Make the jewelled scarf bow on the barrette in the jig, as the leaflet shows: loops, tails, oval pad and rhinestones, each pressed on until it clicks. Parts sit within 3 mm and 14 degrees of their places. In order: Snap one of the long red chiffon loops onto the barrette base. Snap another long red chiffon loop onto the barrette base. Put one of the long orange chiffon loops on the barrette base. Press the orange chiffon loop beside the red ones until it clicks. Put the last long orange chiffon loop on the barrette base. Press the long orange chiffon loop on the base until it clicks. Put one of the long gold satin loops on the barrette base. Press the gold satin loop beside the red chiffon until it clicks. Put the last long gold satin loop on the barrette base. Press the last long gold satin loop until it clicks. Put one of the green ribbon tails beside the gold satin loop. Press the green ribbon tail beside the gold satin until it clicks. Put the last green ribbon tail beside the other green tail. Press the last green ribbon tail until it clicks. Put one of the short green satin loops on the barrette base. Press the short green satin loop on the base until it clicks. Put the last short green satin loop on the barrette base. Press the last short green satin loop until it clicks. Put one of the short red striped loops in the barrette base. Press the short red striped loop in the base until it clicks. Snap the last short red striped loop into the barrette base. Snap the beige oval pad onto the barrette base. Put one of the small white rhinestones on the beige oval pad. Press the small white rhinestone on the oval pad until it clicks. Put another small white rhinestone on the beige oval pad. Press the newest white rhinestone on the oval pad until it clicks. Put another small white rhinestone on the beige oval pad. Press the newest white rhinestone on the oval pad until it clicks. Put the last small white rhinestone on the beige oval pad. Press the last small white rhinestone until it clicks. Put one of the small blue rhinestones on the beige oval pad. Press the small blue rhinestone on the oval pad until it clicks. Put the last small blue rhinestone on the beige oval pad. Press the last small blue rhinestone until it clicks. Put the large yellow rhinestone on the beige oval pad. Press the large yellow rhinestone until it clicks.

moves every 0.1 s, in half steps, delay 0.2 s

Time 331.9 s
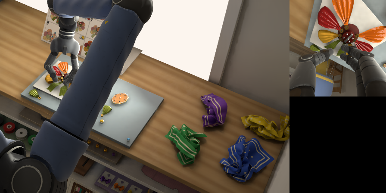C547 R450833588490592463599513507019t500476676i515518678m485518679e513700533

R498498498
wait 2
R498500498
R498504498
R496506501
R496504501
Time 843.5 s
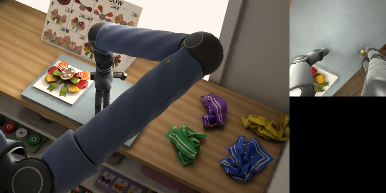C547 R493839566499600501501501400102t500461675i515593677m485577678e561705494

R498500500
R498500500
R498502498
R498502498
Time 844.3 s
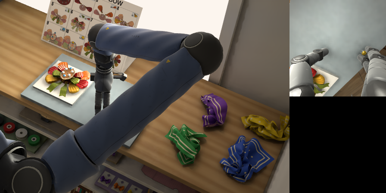C547 R493841567499600501501501400102t500461675i515594677m485577678e561706495

R498500498i500498500m500498499
Ri500497501m500497500
hold
Ri500497502m500498502
Ri500498502m500498503
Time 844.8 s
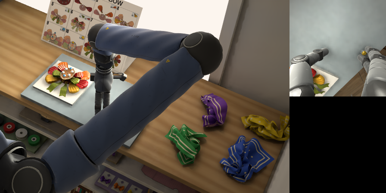C547 R493841567499600501501501400101t500461675i515593677m485576678e561706495

hold
hold
hold
R498504498i500499500m500499499
Ri500500499m500500498
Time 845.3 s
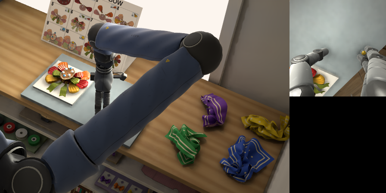C547 R493840567499600500501500400101t500460675i515592678m485576680e560706495

Ri500503497m500503496
hold
R498500498t500502500
R498498498t500504499i500501500m500501501
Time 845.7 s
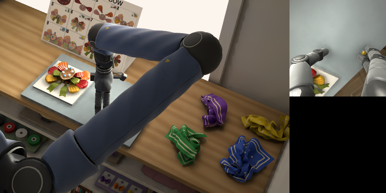C547 R493841567499600501501501400103t500461675i515594676m485577676e561706495

R498496498t500506498i500498502m500498503
R498494498i500493505m500493505
R498492498t500499500
R498492500t500496502i500492505m500492504
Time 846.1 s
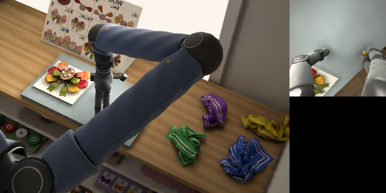C547 R493841567499600501501501400098t500466674i515594677m485578678e561706495

R498494500t500495502i500495502m500495501
Rt500496502i500501499m500502499
R498496498t500497501i500507496m500507496
Ri500507496m500508496
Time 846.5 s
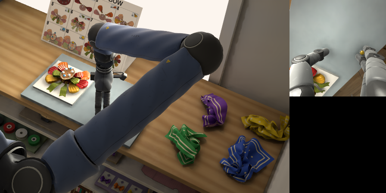C547 R493840567499600501501501400095t500461676i515588680m485571681e561706494

Rt500498500
Ri500500499m500501499
Ri500499500m500499500
Rt500501500m500499501
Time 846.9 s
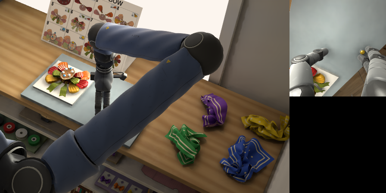C547 R493840567499600501501501400104t500459676i515594677m485577677e561706494

hold
hold
Ri500501500m500495500
hold
hold
Rm500499500
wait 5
R498496502500500502500t500502499
R501498504499500506500e512508489
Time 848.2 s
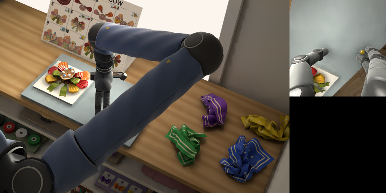C547 R493840567499600501501501400101t500460676i515595676m485572678e561706494

R500500502
R498502500500500502500
hold
hold
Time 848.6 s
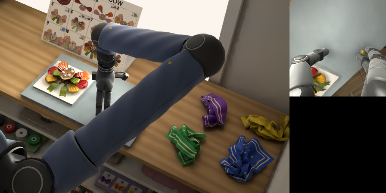C547 R493840567496600501501501400099t500462675i515595676m485572678e562706493

hold
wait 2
R500498498501500504500
R500500498500500508500
R500500498500500508500
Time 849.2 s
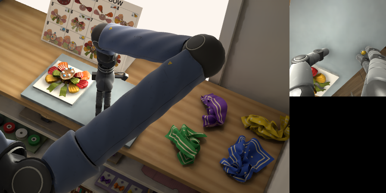C547 R493840567495600501501501400099t500462675i515595676m485572678e563707492

hold
hold
hold
hold
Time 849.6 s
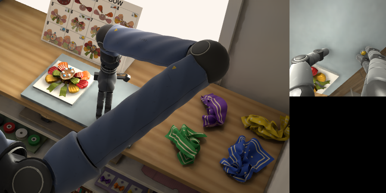C547 R493840567491600501501501400099t500462675i515595676m485572678e565709490

hold
Ri500497501m500502500
hold
Rm500502500
Rm500502500
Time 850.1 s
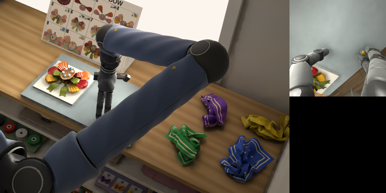C547 R493840567491600501501501400099t500462675i515593677m485574678e565709490

Rm500502500
Rm500502500
Rm500502500
Ri500499501
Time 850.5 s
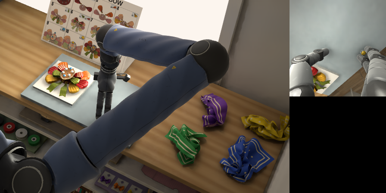C547 R493840567491600501501501400099t500462675i515592677m485575678e565709490

Ri500498501
hold
Ri500497501
hold
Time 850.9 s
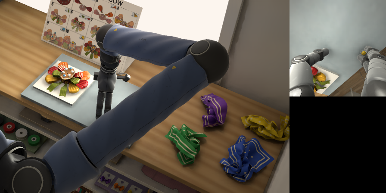C547 R493840567491600501501501400100t500462675i515592678m485576678e565709490

hold
hold
hold
hold
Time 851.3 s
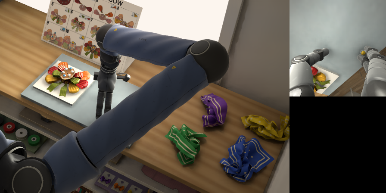C547 R493840567491600501501501400099t500462675i515591678m485576678e565709490

hold
hold
hold
hold
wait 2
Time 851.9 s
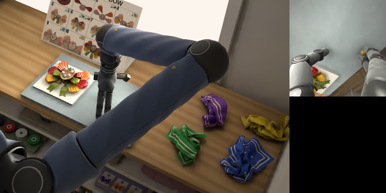C547 R493840567491600501501501400099t500462675i515591678m485576678e565709490

hold
R498496498
hold
R498494498i500502499
R496494501i500503499
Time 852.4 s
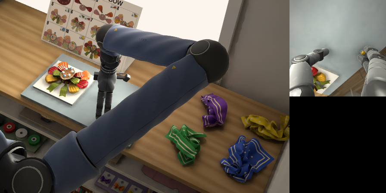C547 R493840567491600501501501400099t500462675i515591678m485576678e565708490

hold
R498496500i500501500
Ri500499500
hold
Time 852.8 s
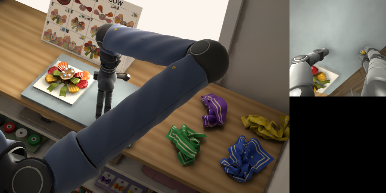C547 R493840567491600501501501400101t500462675i515593677m485577678e565708490

R498496498
hold
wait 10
R496498499501500496500
R496500499500500492500
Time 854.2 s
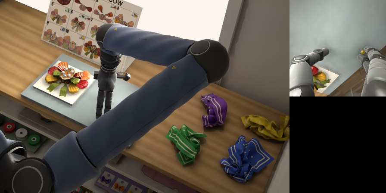C547 R493839567491600501501501400100t500462675i515592677m485577678e565708490

hold
R498500500
hold
hold
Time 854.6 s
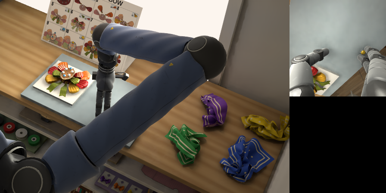C547 R493840567495600501501501400100t500462675i515592677m485577678e563707492

R498498498
hold
hold
hold
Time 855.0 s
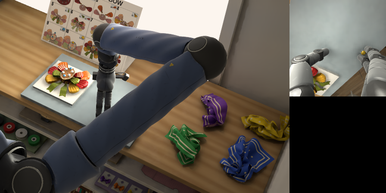C547 R493840567495600501501501400100t500462675i515592677m485577678e563707492

R498500500
hold
R496500499
Ri500498501
hold
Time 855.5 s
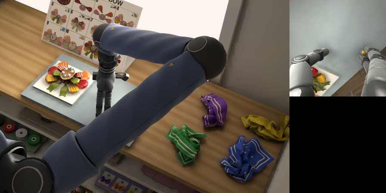C547 R493840567495600501501501400100t500462675i515592677m485577678e563707492

hold
Ri500498502
R500496498
hold
R498496498i500499500
R496494501i500502498
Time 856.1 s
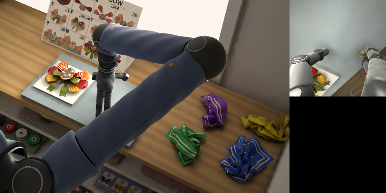C547 R494840567495600501501501400100t500462675i515592678m485576678e563707492

R498494500
Ri500501499
hold
hold
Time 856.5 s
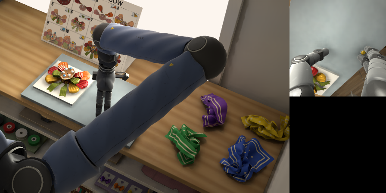C547 R494840567495600501501501400100t500462675i515593677m485577678e563707492

hold
Ri500499501
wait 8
R498500498
R498502498
R498502498
R498502498
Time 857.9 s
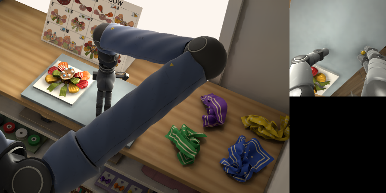C547 R494840567495600501501501400100t500462675i515592678m485577678e563707492

Ri500500499
Ri500501499
hold
hold
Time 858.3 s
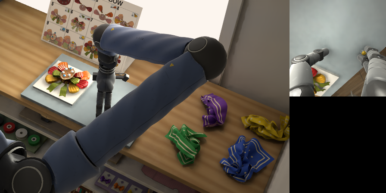C547 R494841567495600501501501400100t500462675i515592677m485577678e563708492

Ri500500501
Ri500498501m500502500
Rm500501500
Rm500501500
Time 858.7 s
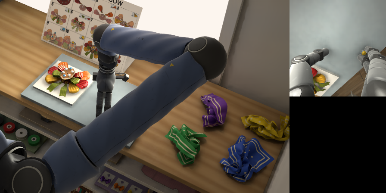C547 R494841567495600501501501400100t500462675i515593677m485577678e563708492

Ri500497501m500501500
Ri500496502
Ri500495502
Ri500494502m500502500
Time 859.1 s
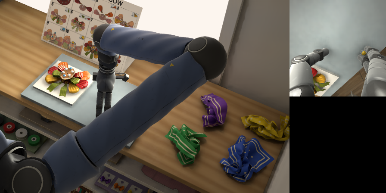C547 R494841567495600501501501400100t500462675i515591678m485577678e563708492

hold
Rm500504500
hold
hold
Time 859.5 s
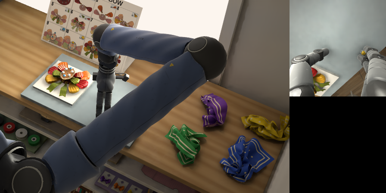C547 R494840567495600501501501400099t500462675i515590678m485577679e563708492

hold
hold
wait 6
R496496499
hold
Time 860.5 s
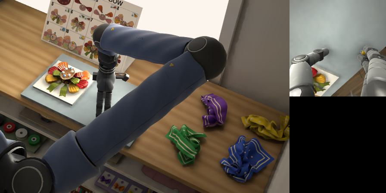C547 R494840567495600501501501400099t500462675i515589678m485577679e563708492

R498494500
R498494500
R498494498
hold
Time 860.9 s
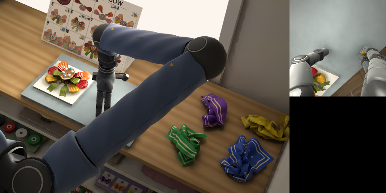C547 R494840567495600501501501400099t500462675i515589678m485578679e563707492

hold
R496496501
hold
hold
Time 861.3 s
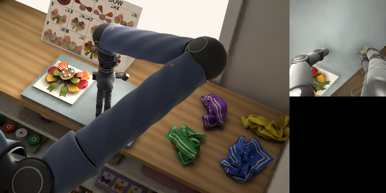C547 R493840567495600501501501400099t500462675i515589678m485578679e563707492

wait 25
R498496498
R498494498
R498490500
R497488503
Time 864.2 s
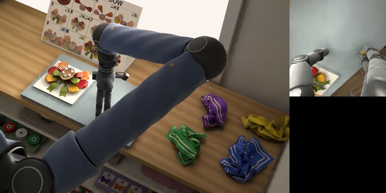C547 R493839567495600501501501400099t500462675i515589678m485578679e563707492

R493486506
R491484506
R488480511e489488505
R487478515
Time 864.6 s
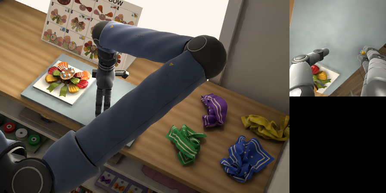C547 R493837568495600501501501400099t500462675i515589678m485578679e562706492

R485478518
R484480518
R482480520
R480480521
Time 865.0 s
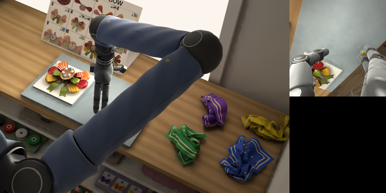C547 R490833572495600501501501400099t500462675i515589678m485578679e559703494

R479482523
R477484524
R477484524
R479484523
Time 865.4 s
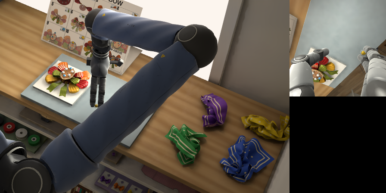C547 R486829577495600501501501400099t500462675i515589678m485578679e555701498

R479484525e480492521
R477486524
R477486524
R479488525
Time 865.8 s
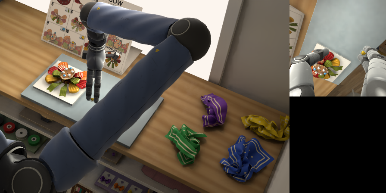C547 R482826583495600501501501400099t500462675i515589678m485578679e551699502

R479488527
R477490528
R477490526
R477490526
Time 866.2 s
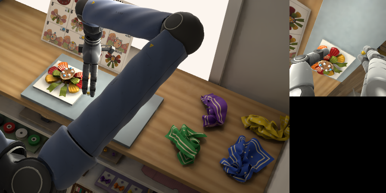C547 R478824588495600501501501400099t500462675i515589678m485578679e546699507

R477490526
R477492526
R477494528e476500522
R477496526
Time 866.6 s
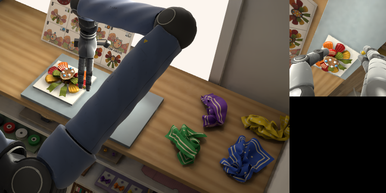C547 R473823594495600501501501400099t500462675i515589678m485578679e542699512

R477494526
R477494526
R477496528
R477496528
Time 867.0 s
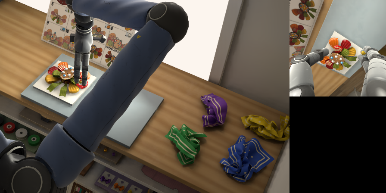C547 R469822600495600501501501400099t500462675i515589678m485578679e536699516

R477496526
R477498526
R477500526
R475502526
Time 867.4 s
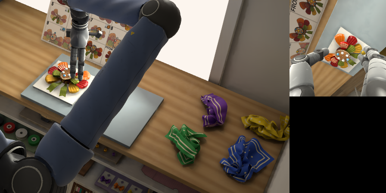C547 R464822606495600501501501400099t500462675i515589678m485578679e531699521

R475502526
R477502528e472506523
R479504525
R480506523
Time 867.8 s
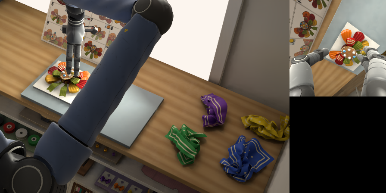C547 R460823612495600501501501400099t500462675i515589678m485578679e525701526

R482506520
R484506520
R485508518
R487508513
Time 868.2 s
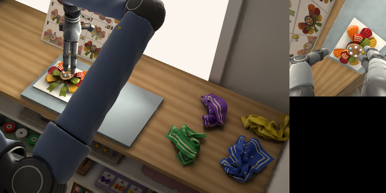C547 R457825617495600501501501400099t500462675i515589678m485578679e521702530

R490506508
R493504506
R495500503
hold
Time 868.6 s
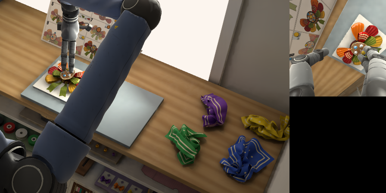C547 R455827620495600501501501400099t500462675i515589678m485578679e519704532

hold
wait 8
R498500498
hold
R498502500
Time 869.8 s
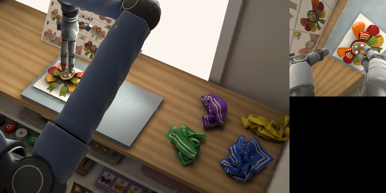C547 R455827620495600501501501400099t500462675i515589678m485578679e519704532

hold
R498500498
hold
hold
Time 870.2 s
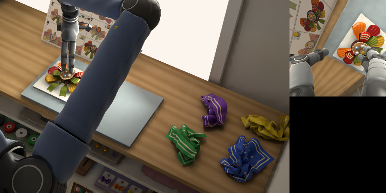C547 R455828620495600501501501400099t500462675i515589678m485578679e519704533

R498498498
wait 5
Ri500506497m500502498
Ri500507497
Ri500507497
Ri500503499m500499499
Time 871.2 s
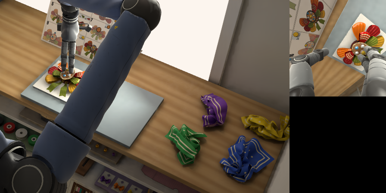C547 R455828620495600501501501400101t500462675i515593676m485578678e519705533

Ri500500501m500496500
Ri500498501m500495501
Rm500495501
hold
hold
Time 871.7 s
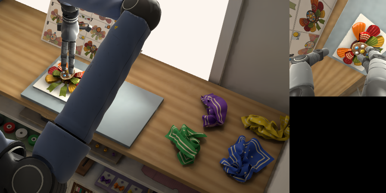C547 R455828620495600501501501400100t500462675i515594676m485575678e519705533

R498496498
R498492498
R498490498
R502490498
R507492494
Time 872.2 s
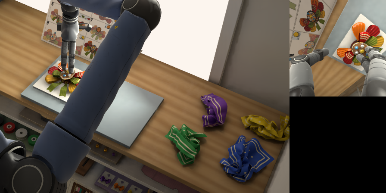C547 R455827620495600501501501400099t500462675i515594676m485573678e519704532

R512492491
R514496489
R514498489
R508500492
